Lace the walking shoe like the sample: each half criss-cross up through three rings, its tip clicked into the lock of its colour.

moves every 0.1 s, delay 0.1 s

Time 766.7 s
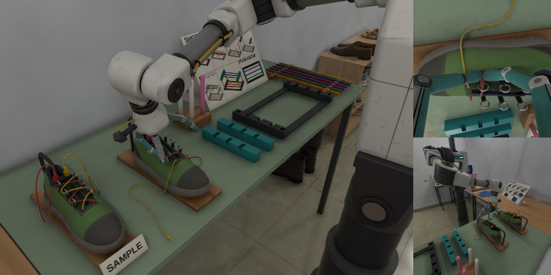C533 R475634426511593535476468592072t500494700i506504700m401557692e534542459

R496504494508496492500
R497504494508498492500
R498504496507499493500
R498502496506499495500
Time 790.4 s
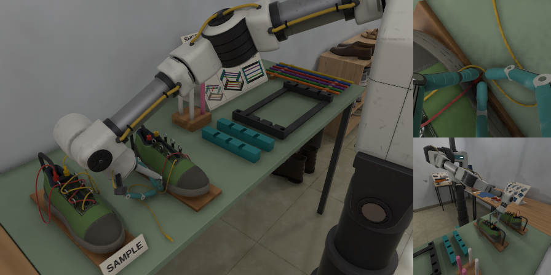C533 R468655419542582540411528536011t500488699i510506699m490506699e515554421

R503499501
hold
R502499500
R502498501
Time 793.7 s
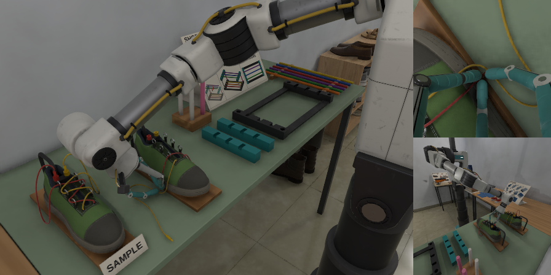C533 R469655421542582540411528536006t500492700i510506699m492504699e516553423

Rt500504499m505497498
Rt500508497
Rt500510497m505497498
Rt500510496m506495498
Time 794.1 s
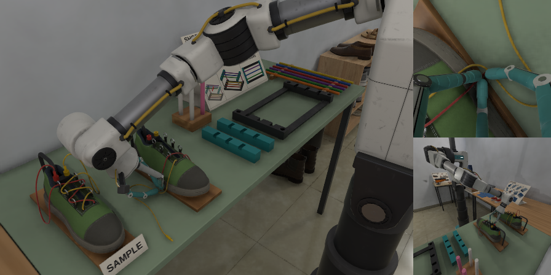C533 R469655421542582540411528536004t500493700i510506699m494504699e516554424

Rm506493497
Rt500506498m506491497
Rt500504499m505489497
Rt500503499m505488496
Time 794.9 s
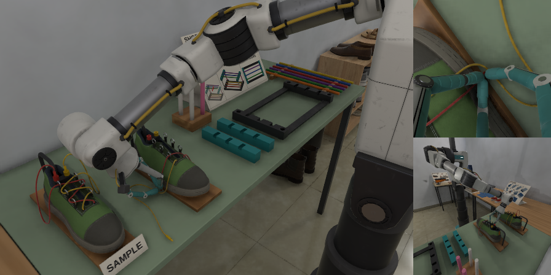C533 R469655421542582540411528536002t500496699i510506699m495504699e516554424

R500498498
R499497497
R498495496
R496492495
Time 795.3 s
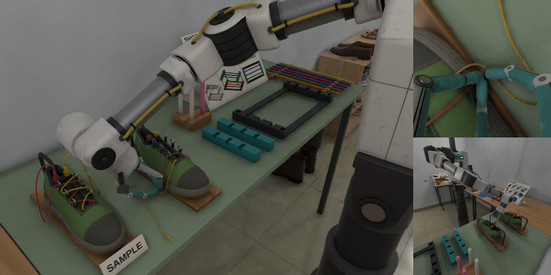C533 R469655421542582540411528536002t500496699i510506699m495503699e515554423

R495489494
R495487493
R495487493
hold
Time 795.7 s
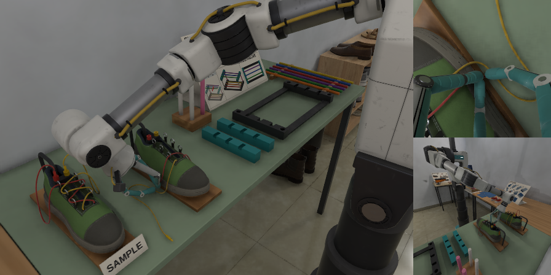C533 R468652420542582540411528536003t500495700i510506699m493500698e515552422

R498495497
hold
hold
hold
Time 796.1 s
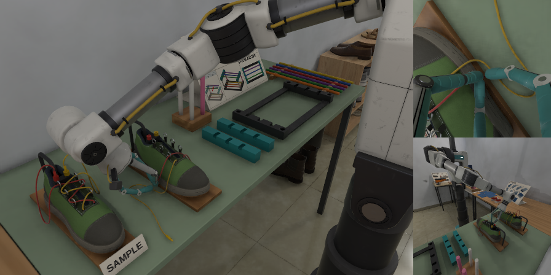C533 R467650418542582540411528536003t500495700i510506699m493500698e514551421

R502496497498497500500
R503493494495494500500
R504488490491490501500
R504485488487486501500
R504482486485484501500
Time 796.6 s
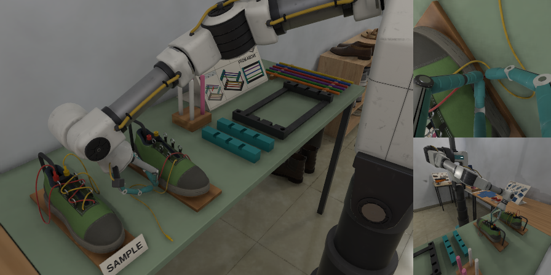C533 R467648417540584538409530529003t500495700i510506699m493500698e515550425

R505482485485483501500e508484530
R505485486486483501500
R507488487487482501500
R508492489489481500500
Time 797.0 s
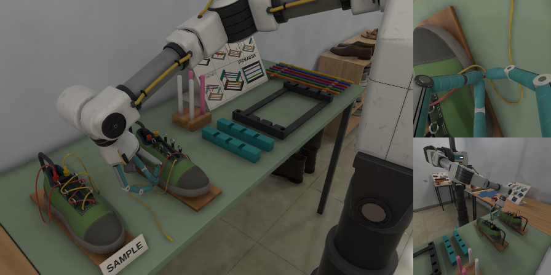C533 R468644412532589531405531509003t500495700i510506699m493500698e518545436

R509494490490480500500
R509497491491479500500
R509497491491479500500
R510498491491479500500
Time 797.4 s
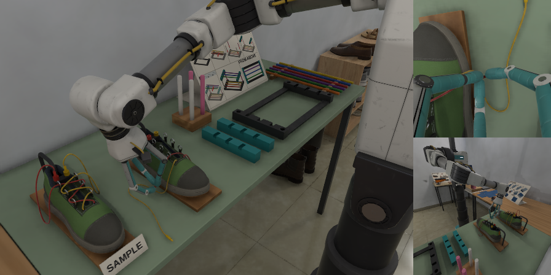C533 R470642408524594525407530480003t500495700i510506699m493500698e521543443

R510497490491479501500e510495516
R510498490491479501500
R510498491491479501500
R510498491491479500500
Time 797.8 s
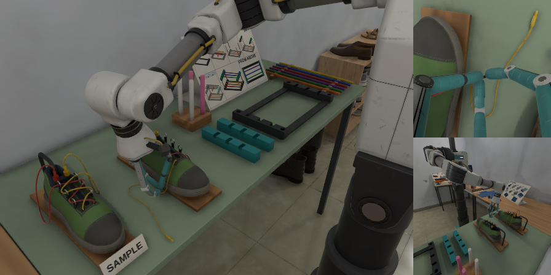C533 R473641405517596521415525454003t500495700i510506699m493500698e525541448

R509497492491479500500
R509497491491479500500
R510498491491479501500
R511500491492479501500
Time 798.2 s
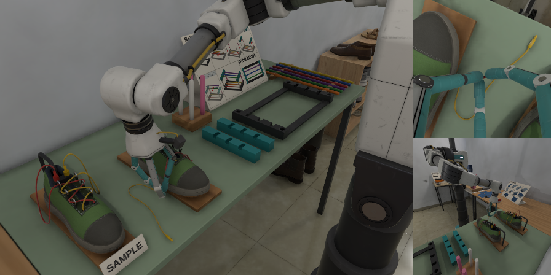C533 R476641402513598514429519432003t500495700i510506699m493500698e528541453

R511502492493479502500e509498512
R512505492495478502500
R511505492495478502500
R512506491496478502500
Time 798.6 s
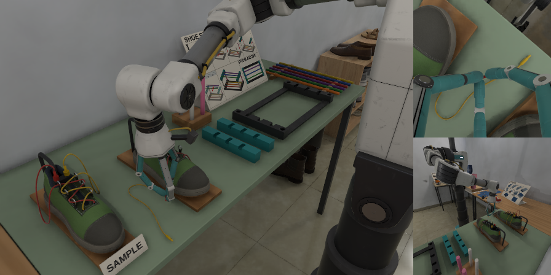C533 R479642399508599508448511415003t500495700i510506699m493500698e532540457

R511505491496478502500
R512506490496478502500
R511505491496478502500
R511506491495478502500
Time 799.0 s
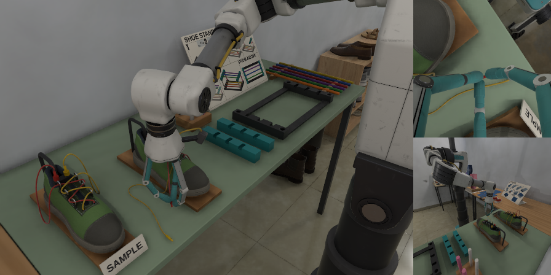C533 R482644397504600505468506405003t500495700i510506699m493500698e534541460

R510506492496478502500
R508511497497482502500
R504515502498486501500
R501517504499491501500
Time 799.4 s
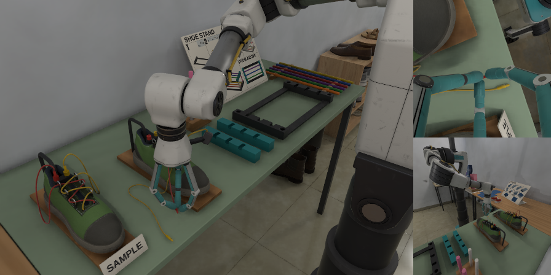C533 R486646394501600501496501400003t500495700i510506699m493500698e536541462

R499515505
R499510503
Re500499500
R499501499500500500500
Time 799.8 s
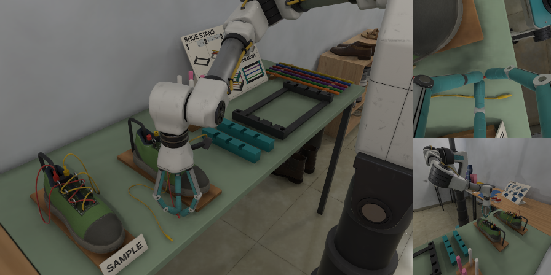C533 R486651396500600500504500400003t500495700i510506699m493500698e538544462

hold
R500499498
hold
hold
hold
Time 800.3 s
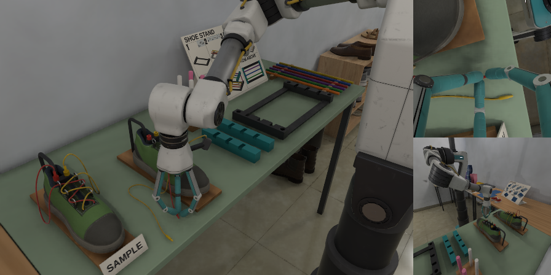C533 R485652396500600500504500400003t500495700i510506699m493500698e537543462

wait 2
R500500499
R499501500
R498503500
R498504501
R498504502
R498504503
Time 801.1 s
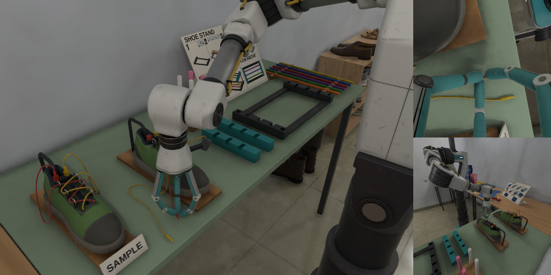C533 R485653397500600500504500400003t500495700i510506699m493500698e537544462

hold
R499502501
hold
hold
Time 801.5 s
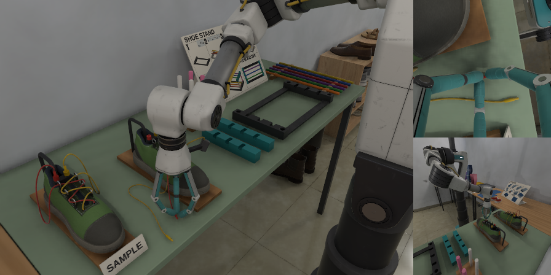C533 R484654398500600500504500400003t500495700i510506699m493500698e538544462

hold
Rt500501499m504502500
Rm501501500
Rt500499500m499500500
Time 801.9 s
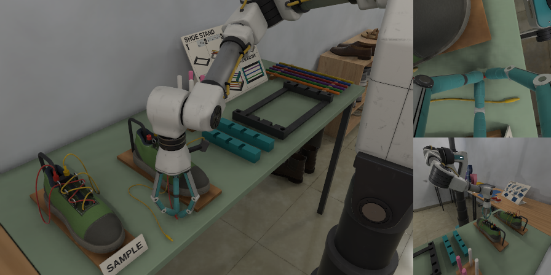C533 R484655398500600500504500400003t500495700i510506699m493500698e538544462

Rt500498501i501501500
Rt500497501i502501500m497500500
Rt500492500i506503500m495504500
Rt500490500i506504500m494506501
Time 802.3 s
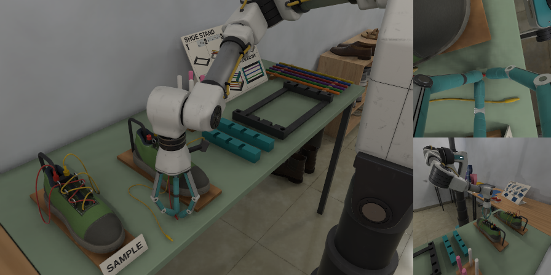C533 R484655398500600500504500400006t500493700i511506699m492500699e538544462

Ri503502500m496506501
Rt500497500i499500500
Rm499502500
Ri498499500
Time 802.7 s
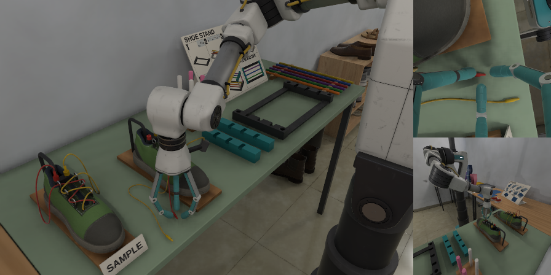C533 R484655398500600500504500400020t500483700i516509699m486507699e538544462

hold
hold
R500497499500504500500
R500495499500508500500
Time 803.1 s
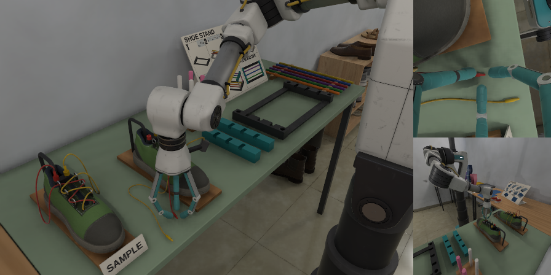C533 R484655398500600500504500400020t500484700i514508699m486508699e538544462

R500492499500514500500
R500491499500519500500
R500491499500522500500
R501493499501523500500
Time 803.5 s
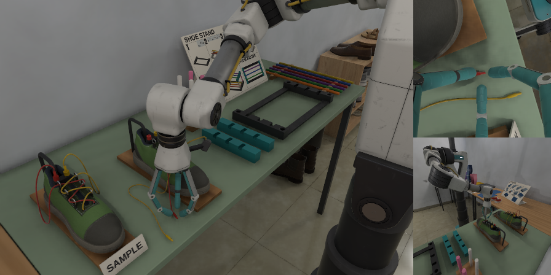C533 R484653398500600499490499400020t500484700i514508699m486508699e538545462

R500495499501523500500
R500497499500523500500
R500499499500523500500
R500499499500524500500
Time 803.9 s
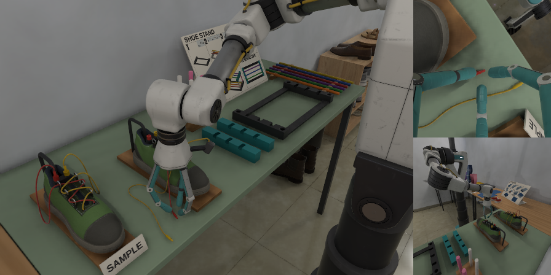C533 R484651398500600500464500407020t500484700i514508699m486508699e540547463

R500499499500524500500e504505500
R499499500500523500500
R499499500500523500500
R500499500501523500500
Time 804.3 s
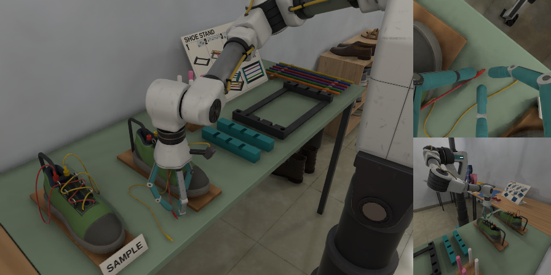C533 R484651398500600500442500418020t500484700i514508699m486508699e541549463

R500499499501524500500
R500499499500523500500
R500499499500523500500
R500499500500523500500
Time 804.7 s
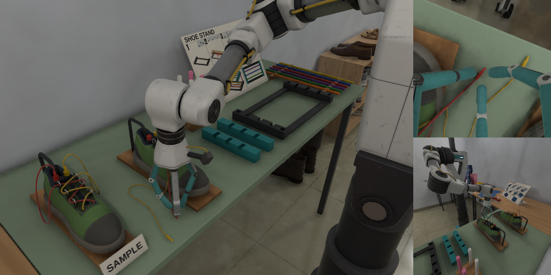C533 R484651398500600500420500440020t500484700i514508699m486508699e543552462

R500499500500523500500
R500499499500524500500
R500499499500523500500e504506500
R499499499501523501500
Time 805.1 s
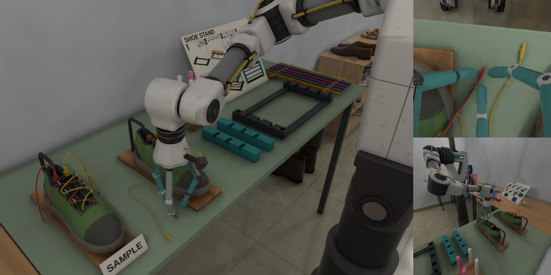C533 R484651398500600500407500463020t500484700i514508699m486508699e545555462

R500498499501519501500
R500499499500515500500
R501499499500509500500
hold
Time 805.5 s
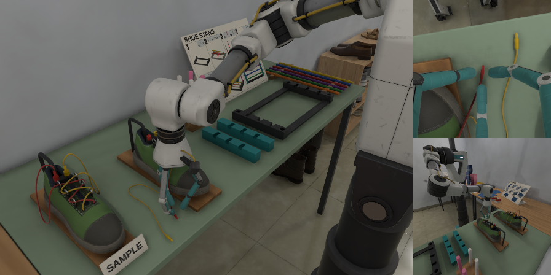C533 R483651398500600500401500486020t500484700i514508699m486508699e546557462

R500499499
hold
hold
Rm494504500
Rm490506502
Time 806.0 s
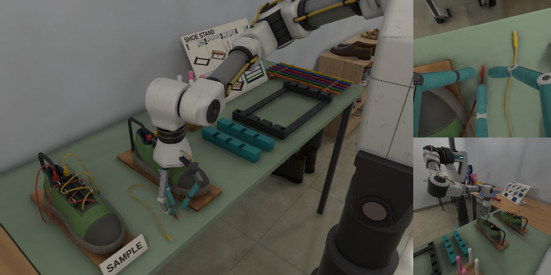C533 R483651398500600500400500490020t500484700i514508699m486508699e546558462

Rm490506502
Rm490506502
Rm490506502
Rm490506501
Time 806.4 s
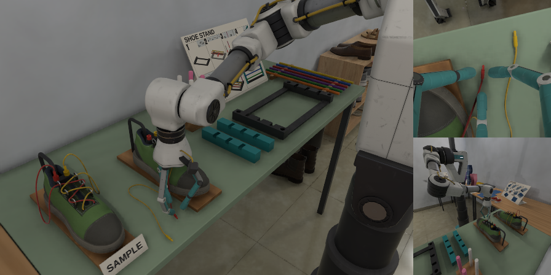C533 R483651398500600500401500490028t500484700i514508699m474514701e546558462

Rm490506501
Rm490506501
Rm490506500
Rm490506500
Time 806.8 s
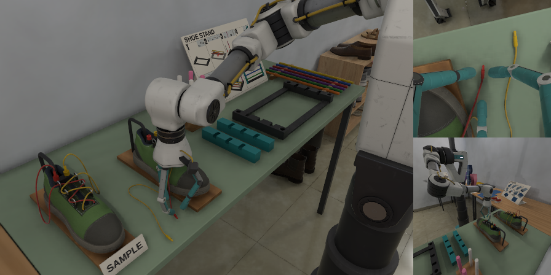C533 R483651398500600500401500490040t500484700i514508699m460523703e546557462

Rm489506500
Rm489506499
Rm489506499
Rm490506499
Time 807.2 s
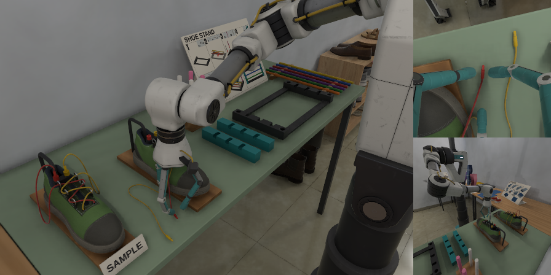C533 R483651398500600500401500490050t500484700i514508699m446531703e546557462

Rm490506498
Rm490506498
Rm490506498
Rm490506497
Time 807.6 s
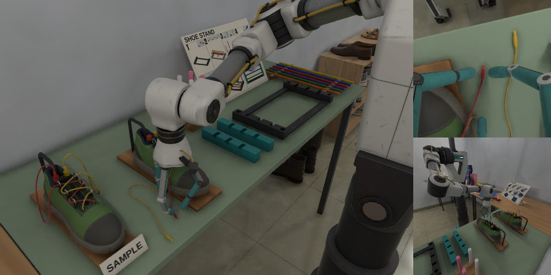C533 R483651398500600500401500490059t500484700i514508699m435537701e546557462

Rm490506497
Rm491505497
hold
Rm496503499
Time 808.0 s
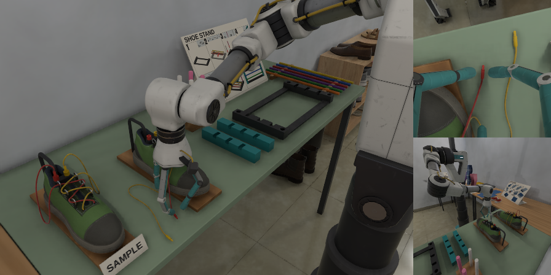C533 R483651398500600500401500490068t500484700i514508699m422545698e546557462

Rm497502500
Rm497502500
R500500499m497502500
R499501500500501500500m496502499
R499503501500502500500m496502499
R498504502m496502499
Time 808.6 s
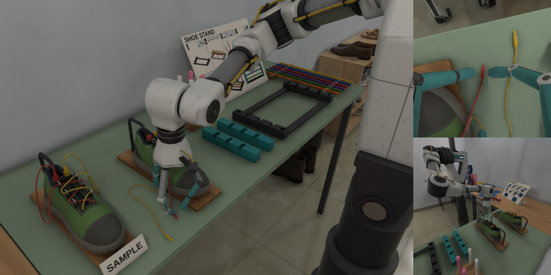C533 R483651398500600500401500490074t500484700i514508699m416549697e546558462

R498504503500502500500m497502499
R498504503500502500500m497502499
R498504503500502500500m497502499
R497505503500502500500m497502499
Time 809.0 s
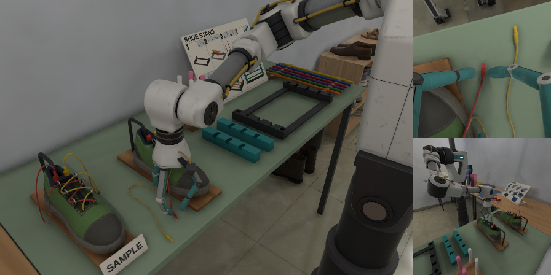C533 R483653400500600500400500493077t500484700i514508699m411551695e547558462

R497505503500502500500m497502499
R497504503m497502499
R497504502500502500500m497502499
R498504501m497501499
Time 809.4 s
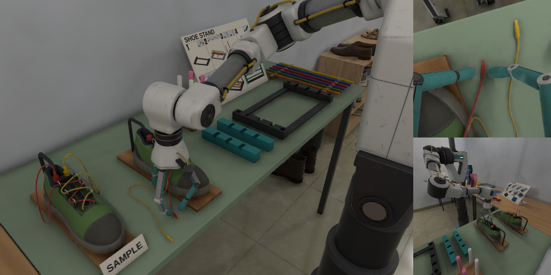C533 R482655401500600500400500495080t500484700i514508699m407554694e547559462

R499504500m497501499
R499503499m497502499
R500502498m497502499
R500502498
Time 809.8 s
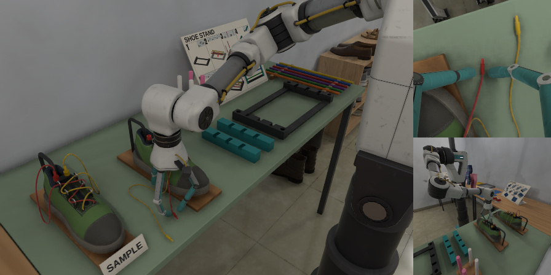C533 R481656402500600500400500496083t500484700i514508699m403556693e547560461

hold
R500501499
R500501500
hold
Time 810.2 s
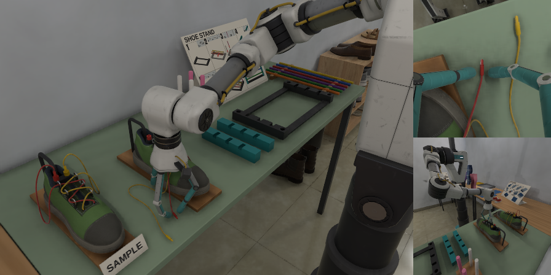C533 R481657402500600500400500496085t500484700i514508699m401557692e547560461

R500501499
hold
R500501498
hold
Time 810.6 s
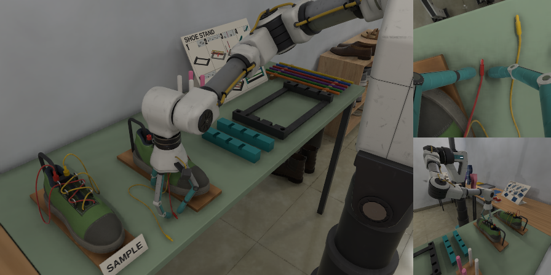C533 R481657402500600500400500496085t500484700i514508699m401557692e547561461

R500499499
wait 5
Rt500506500i495497500
Ri494496499
Rt500505500i494496499
Rt500506500i493496499
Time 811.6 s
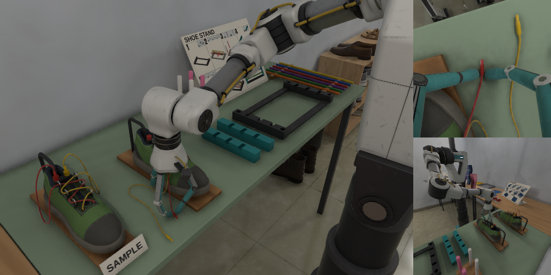C533 R481657402500600500400500496078t500489700i509505699m401557692e547561461

Rt500507499
Rt500508498
Rt500510497i496497499
Rt500510497i494495498
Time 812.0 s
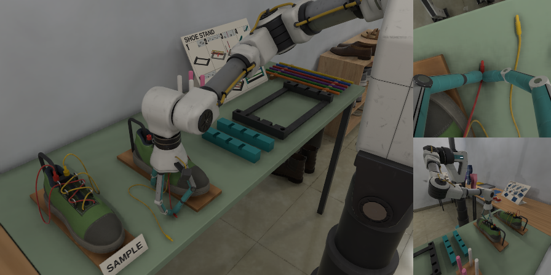C533 R481657402500600500400500496071t500494699i505504699m401557692e547561461

Rt500508497i492493496
Rt500506497i492491496
Rt500504498i493489496
Rt500502498i494488496
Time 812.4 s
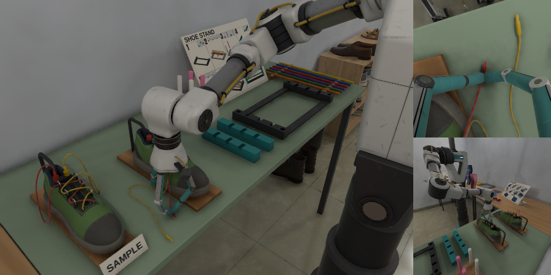C533 R481657402500600500400500496069t500498698i504505699m401557692e547561461

hold
hold
R501498498
R501496498
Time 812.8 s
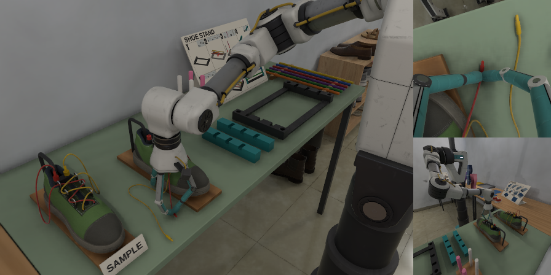C533 R481657402500600500400500496070t500495698i505502699m401557692e547561461

R501493499
R500491499
R500489499
R500487498
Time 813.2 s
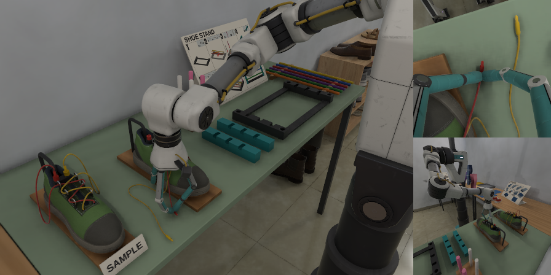C533 R481656402500600500400500496070t500495698i505502699m401557692e547560461

R500484498
R500483499
R500483499
R500485499
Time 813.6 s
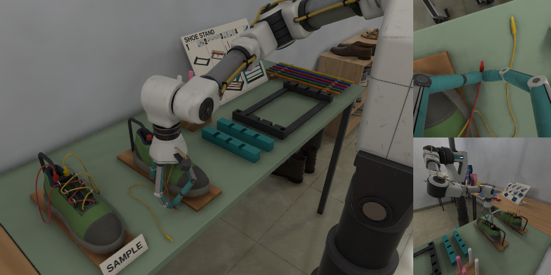C533 R481651402500600500400500496070t500495698i505502699m401557692e547558462

R500489499
hold
hold
hold
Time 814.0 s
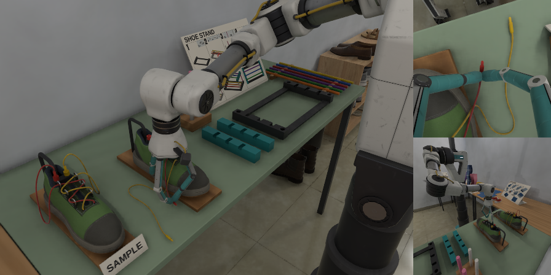C533 R481647402500600500400500496070t500495698i505502699m401557692e547556463

hold
R499493497
R498486496
R496475495501499500500
R496468494
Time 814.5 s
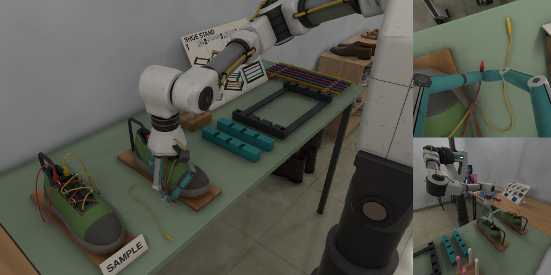C533 R480645401500600500400500496070t500495698i505502699m401557692e546556463

R495463494e491480503
R494462493
R494462493
R494462493
